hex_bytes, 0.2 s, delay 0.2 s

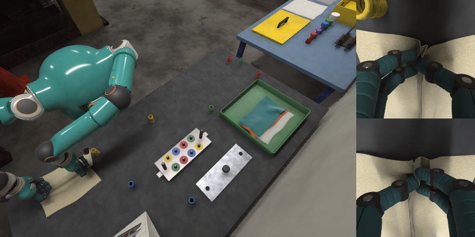R -624 752 96, -1 100 1, -61 -2 79, 0, tips 0 -5 142, 12 7 144, -12 7 144. L -480 753 197, -1 100 2, 52 2 -85, 0, tips 0 8 142, 12 -6 143, -12 -3 145. Base. Camera 777, -5 86 52, 100 5 0

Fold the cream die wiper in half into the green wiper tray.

81380C6F38197EE830FFF80080080080080080080080080080A8016F57DC80B7A8FFF800800800800800800800800800800800800
